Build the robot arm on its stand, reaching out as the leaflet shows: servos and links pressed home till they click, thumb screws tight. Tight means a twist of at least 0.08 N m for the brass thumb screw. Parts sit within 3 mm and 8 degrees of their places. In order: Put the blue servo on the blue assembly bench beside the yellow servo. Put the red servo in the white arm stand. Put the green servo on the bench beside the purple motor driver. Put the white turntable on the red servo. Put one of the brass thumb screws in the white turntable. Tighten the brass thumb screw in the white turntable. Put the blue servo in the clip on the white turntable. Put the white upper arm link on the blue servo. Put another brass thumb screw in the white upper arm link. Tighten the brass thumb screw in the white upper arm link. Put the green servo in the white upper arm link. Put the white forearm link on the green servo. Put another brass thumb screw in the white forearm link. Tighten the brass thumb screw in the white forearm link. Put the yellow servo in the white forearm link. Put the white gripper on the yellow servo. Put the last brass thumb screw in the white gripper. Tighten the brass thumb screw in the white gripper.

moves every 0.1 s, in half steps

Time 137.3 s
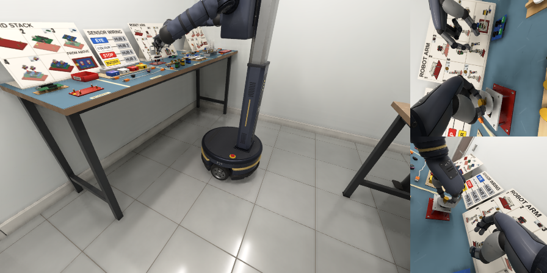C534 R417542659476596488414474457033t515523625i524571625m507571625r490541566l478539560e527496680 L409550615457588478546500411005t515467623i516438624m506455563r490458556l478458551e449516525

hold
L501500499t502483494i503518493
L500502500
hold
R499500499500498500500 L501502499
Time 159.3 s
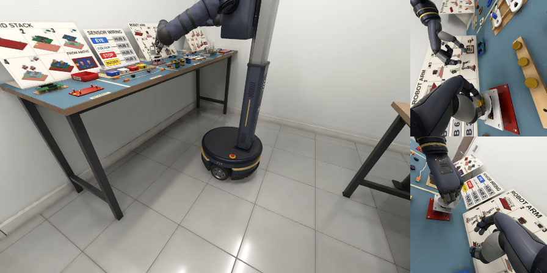C534 R417541659477596488414474456033t515523625i524571625m507571625r490541566l478539560e526496680 L410551614451587502495499400004t516467624i516439624m506456571r490459563l479461557e448516514

L497502492501576499500t501481493l500500498
L495502493501572499500t501484494i503515494m500500497r500500497l500500498
L494502495501572499500t500485495i502514495m500500497r500500497l500500498
L493502493501574499500i502513496l500499498
L493502496501574499500t500486495m500500497r500499497l500499498
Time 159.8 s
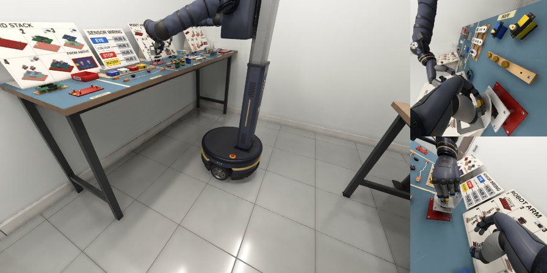C534 R417541659476596488414474456033t515523625i524571625m507571625r490541566l478539560e526496680 L409551613464587533432500426004t516467623i516439625m506456567r491459559l479460553e445510512

L491502498501576499500t500486496m500500497l500499498
L492502500500578500500t500488496i502512496l500499498
L493500502501568499500t500492498i502508498l500500499
L497500503501538499500t500498499i500502499m500500501r500500501l500500501
L500502506500502500500t500501500i500499500m500500502
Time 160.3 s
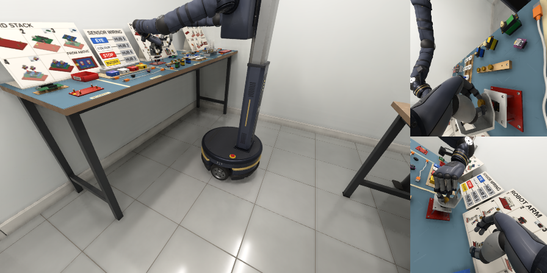C534 R417541659477596488414474456033t515523625i524571625m507571625r490541566l478539560e526496680 L409551613486587547405501469006t517468624i516438625m506456565r491459557l478459552e444505530

L503502506499464501500t499502500i499498500
L506500505500436500500t499503500i500497500
L507500504500426500500t499503500
L506500505500424500500e505508432
R501500501 L507500507500424500500e508510453
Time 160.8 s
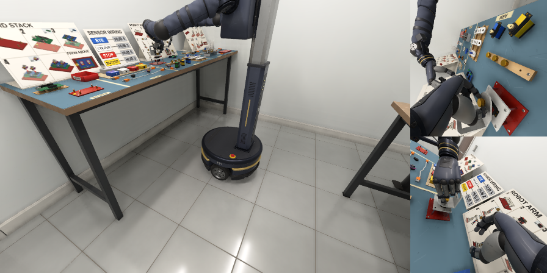C534 R417541659477596488414474456033t515523625i524571625m507571625r490541566l478539560e526496680 L409551614460587529441499420011t516471624i516435625m506456566r491459558l478459553e445510513

R500500500 L509500505501424499500t500501500i500499500m500500502r500501502l500500501e519536479
L504500504501424499500t499502500i499498500m500501503r499500503e524546500
L500500506500424500500m500501503l500500502
R500500500 L499500507499418501500t499497501i499502501m500500507r500500507l501502506
L499498510499406501500t500497501
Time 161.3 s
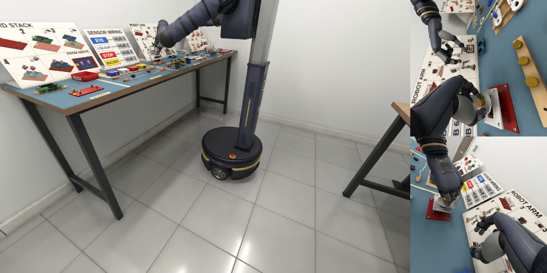C534 R417541659477596488414474456033t515523625i524571625m507571625r490541566l478539560e526496680 L409551614452587494512500401011t515472624i515434625m506457571r490459564l479460557e450519515

L498498511499404501500
L499498507499440501500t501492498i502509498m500500501r500500501
Lt502479493i504521492m500500497r500500497l500500498
R501500499 Lt503471489i505528488
Lt502481493i503518493m500500497l501500497
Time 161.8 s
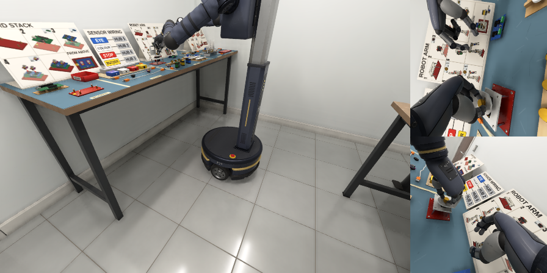C534 R417542659477596488414474456033t515523625i524571625m507571625r490541566l478539560e527496680 L409551615457587478546500411004t516467624i517439625m506456572r490459564l479461558e454523526

Lt501487496i501513496m500500497r500500497l501499497
Lt501488496i501512496m500500497
Lt501489497m500500497r500500497l500500498
Lt501490497i501510497m500500497r499500497l500500498
L497502497t501491497i501509497m500500497l500500498
Lt501492498m500500497r500499497l500499498
R499498499 L497502494t500492498i501508498m500500497l500499498
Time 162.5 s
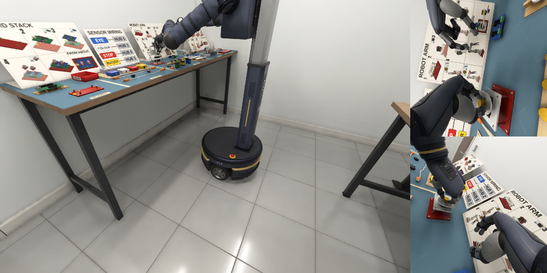C534 R417542659477596488414474456033t515523625i524571625m507571625r490541566l478539560e527496680 L409551615456587477546500411005t516468624i516439625m506456566r490459559l479460553e454523527

Li501509498r500499498
Lt500491497i501510497m500499498l500499499
R499500499 Lt500492498i501509497r499499499l500499499
L498504493500528500500t500493498i501508497
L499504489500576500500t500494499r500499499
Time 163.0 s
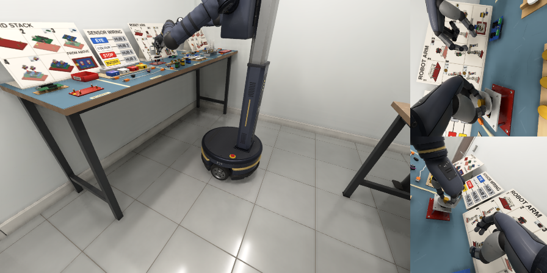C534 R417541660477596488414474456033t515523625i524571625m507571625r490541566l478539560e526496680 L409551615454587481538500407006t516468624i515438625m507455563r490458557l478458551e453523524

L499504486500596500500t500492498i501509498r500499499
L496504486501588499500t500490497i502511497
L495504490501580499500t500489497i502514496
R500502503 L495504493501578499500t500492497i502513496
L493504493501576499500t500493498i502511497
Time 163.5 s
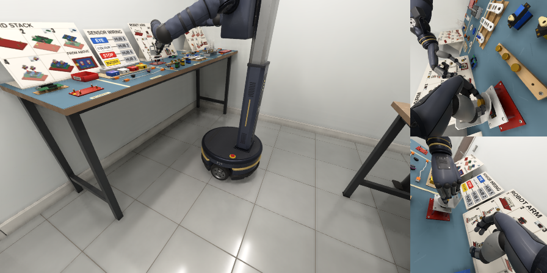C534 R417541659476596488414474456033t515523625i524571625m507571625r490541566l478539560e526496680 L410551614453587517465499406005t516466624i515438625m507455563r490457556l478458551e447514510

L491504495501576499500t500493498i502510497
L491502495501578499500t499494498i501509497
L491504498501578499500i501509497
L490502499501578499500
L494500500500558500500t500497499i501504499
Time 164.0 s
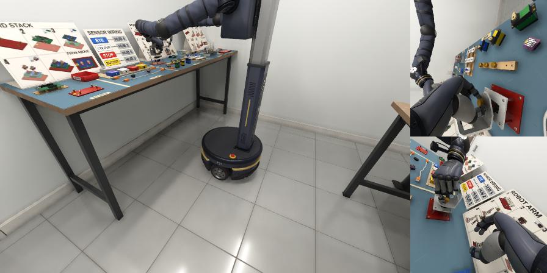C534 R417541659477596488414474456033t515523625i524571625m507571625r490541566l478539560e526496680 L409551613477587544411501454005t516467623i515437625m507455563r490457556l478458551e445508526

Lt500501500i501500500
L503500503499484499500t500502500i500498500
L506502503499450499500t500503500i500497500
L506502503499430501500t500503500i500496500
L506500503500424500500t500503500i500497500
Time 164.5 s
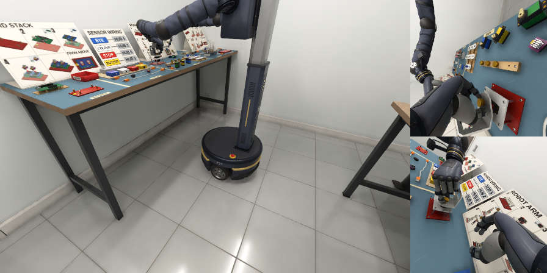C534 R417541659477596488414474456033t515523625i524571625m507571625r490541566l478539560e526496680 L409551613471587539419500441010t516470623i516434625m507455563r490457556l478458551e446511519

R501500501 L507500507500424500500
L507502507500424500500e514524464
L506502508500424500500m500500501r500500501e516530485
L505500507500424500500e514528505
R499500499 L500500506500424500500t499502501i499498501m500501503r500501503l500501502
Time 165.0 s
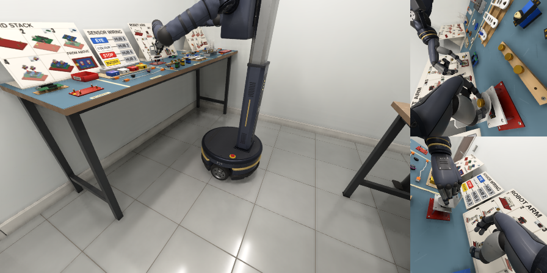C534 R417541659477596488414474456033t515523625i524571625m507571625r490541566l478539560e527496680 L409551614453587513472500404013t516472623i516433625m507455563r490457556l478458551e449518512

L498500509500414500500t499498501i499503500m500501511r500502510l501503509
L496502510499400501500i500504500r500502509
L498500509499416501500t500495500i500506500
L502500504499458501500t501494498i501507498m500500502
L500500497499516501500t501491498i501509498m500500498r500500498l500499499
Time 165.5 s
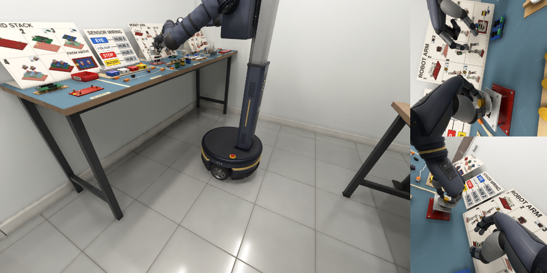C534 R417542659477596488414474456033t515523625i524571625m507571625r490541566l478539560e526496680 L409551615456587478545500411008t515470624i515436626m507456574r490460566l479461560e454524526

R500498497 L501502490499572499500t501490497i502510497m500500497r500500497l500500497
R500498497 L501502487500596500500t501489497m500500497
L498502487500590500500t500489497i501511497m500500497r500500497l500500497
L497502489501580499500t500489497i502513496m500500497r500500497
L495502493501578499500t500489497i502514496m500500497l501499498
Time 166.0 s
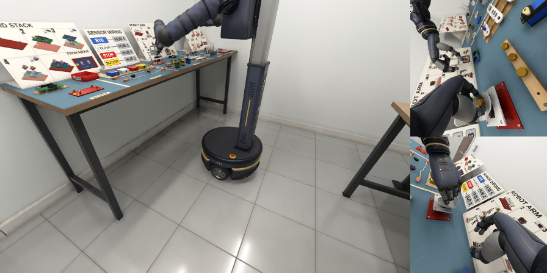C534 R417541659477596488414474456033t515523625i524571625m507571625r490541566l478539560e527496680 L410551614452587513473500404005t516467624i515438625m507456570r490460562l479461556e449516511

L494502492501578499500t501487496i503516495m500500497r500499497l501499498
L491502492501578499500t501485496m500500497l501499498
L491502495501576499500t500488497i502513496m500500497r500499497l500500498
L491504495501576499500t500491497i502511496m500500497l500500498
L490504496500576500500t500493498i501509497m500500497r500499498l500499498
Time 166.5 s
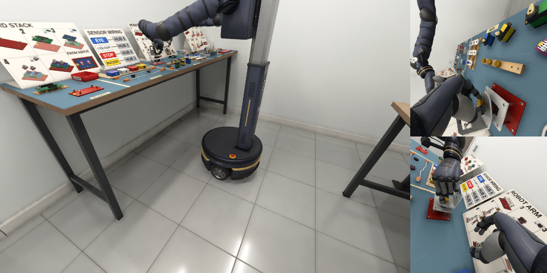C534 R417541659476596488414474456033t515523625i524571625m507571625r490541566l478539560e527496680 L409551613473587542416500446004t515466624i516438625m507456565r490459558l479460553e446511520

L494502500500560500500t500496499i501505499m500500499r500500499l500500499
L499502501501530499500t501500500i500501500m500500502r500500501l500500501
L501502501499494499500t500501500i500499500m500500502
L503502503497458500500t500503500i500498500
L506502503500434500500t500504500i500497500
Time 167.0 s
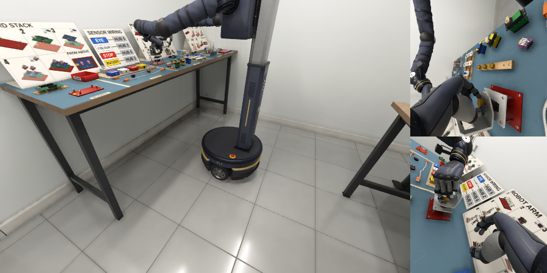C534 R417541659477596488414474456033t515523625i524571625m507571625r490541566l478539560e526496680 L408551613479587544410500456007t515468624i516436625m507456566r490459558l478460553e445509525

L507502504500424500500t500505500i500496500m500500502r500501502l500500501
L506502508500422500500t500504500i499495500r500501504l501501504
L505502510501424499500t500503500m499500506r500501504l500501504e512520460
L505502510501424499500i499496500m499500506r500500504l500501504e516526482
L505502510500424500500m500500502r500500503l500501502e514526502
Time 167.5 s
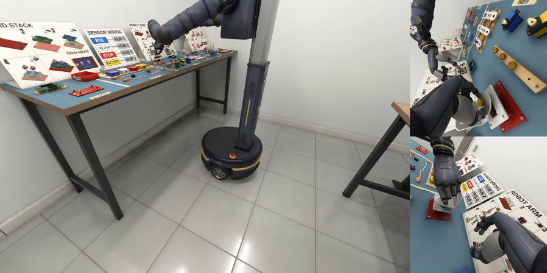C534 R417541659477596488414474456033t515523625i524571625m507571625r490541566l478539560e527496680 L409551614455587518462500407015t515473624i515431625m506457571r490460563l478461557e449516511

L503500508499424501500m500500502l500500502e515528522
L500500508499416501500t500496500i500503500m500500502r500500502
L499500510499402501500
R500500500 L499500507499410501500i500504500m500500502
L499500504499450501500t500497500i500504500
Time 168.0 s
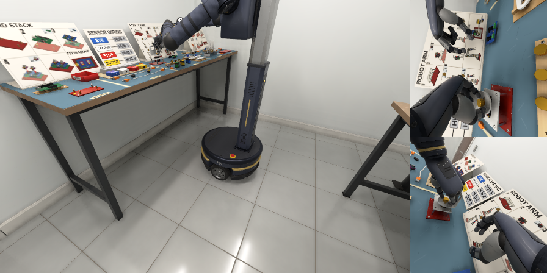C534 R417541659477596488414474456033t515523625i524571625m507571625r490541566l478539560e527496680 L409551615454587483534500406011t515470624i515432625m506457573r490460566l478461559e454524525

Li500504500
Li500504500
L500500497500500500500
R501500501 L501500501t501485495i502516495m500500498r500500498l501500499
Lt502480493i503521493m500500497r500500497l501500497
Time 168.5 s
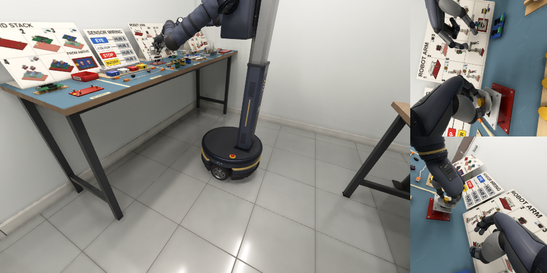C534 R417541659477596488414474456033t515523625i524571625m507571625r490541566l478539560e527496680 L409551614457587477546500411006t515467624i515436625m506457574r490460565l478461559e454524527

Lt501489496i502512496m500500497
L501500499500504500500t501489497m500500497r500500497
L503500497500540500500m500500497r500500497l501500498
L504502493500584500500m500500497l501499498
L502502489501596499500t502486496i502512496m500500497r499500497l500499498
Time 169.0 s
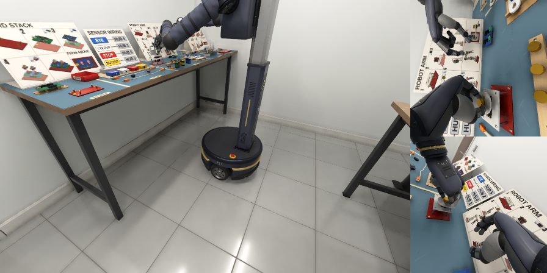C534 R417542659477596488414474456033t515523625i524571625m507571625r490541566l478539560e527496680 L409551615452587486526499403005t515467624i515438625m507457569r491460561l479461555e452522518

L501502490501586499500t502485495i502514496m500500497l500500498
L500502492501578499500t503484495i503516495m500500497r500499497l500500498
L498502493501576499500t503484494i503518494m500500497l500500498
L497502494500576497500t503485495i503516495m500500497r500499498
L495502493500578497500t502486495i502515495m500499498r499499498l500499499
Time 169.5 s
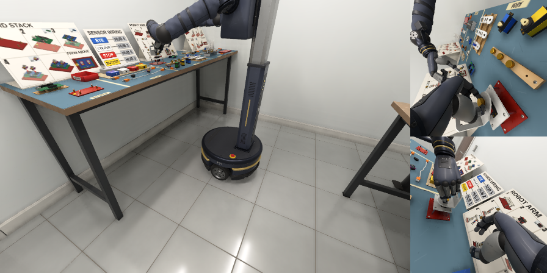C534 R417541659477596488414474456033t515523625i524571625m507571625r490541566l478539560e527496680 L409551614457587525449500414004t515466624i515437625m507456565r491459558l479460552e447514512

R499500499 L495502493501578499500t502487496i502514496l500499499
L494502495500576500500i502513496m500499499r500499499
L494502495500574500500t502490497i502511497
L497500497500550500500t501496499i501505499
L501500499t500501500i500500499m500500501
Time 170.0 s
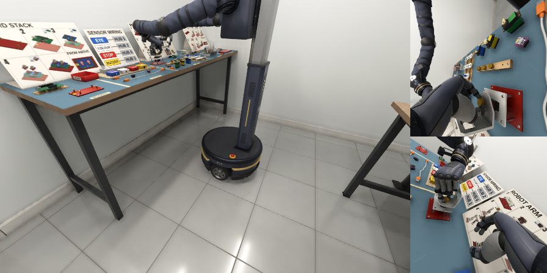C534 R417542659477596488414474456033t515523625i524571625m507571625r490541566l478539560e526496680 L408551614486587548405501469006t515467624i515437625m507455563r490458556l478459551e445507531

L504500498499476501500t500502500i500498500
L506500500499442501500t500502500i500497500r500501500
R501498499 L506500503500428500500t501502500i500496500
L506500505500424500500
L506500508500422500500
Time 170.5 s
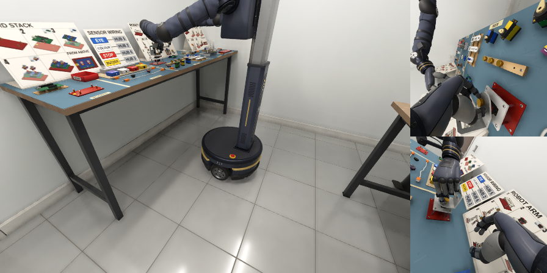C534 R417541659477596488414474456033t515523625i524571625m507571625r490541566l478539560e526496680 L409551613468587537425500434010t515470624i515434625m507455564r490459556l478459551e447513515

L506500508500424500500e514522467
L505500507500424500500e517528491
R500500500 L503500508500422500500e516528509
L500500508501418501500t500498501m499501511r500501510l501502508e519532530
L499500510500408503500i500502501
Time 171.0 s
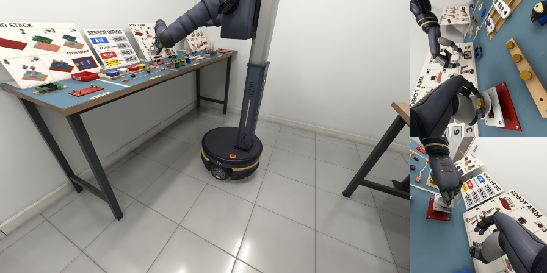C534 R417541659477596488414474456033t515523625i524571625m507571625r490541566l478539560e527496680 L409551614452588501498500400011t515470624i515433625m507456566r490460558l479460552e451520514

L498500511499400501500
L499498507499428501500i500503501
L499500501499474501500t501498500i500503500l500500501
L498502493499534501500t501487496i501511497m500500499r500500499l500500499
L502502489500584500500t501499499i500504499m501500500r499500500l500500501
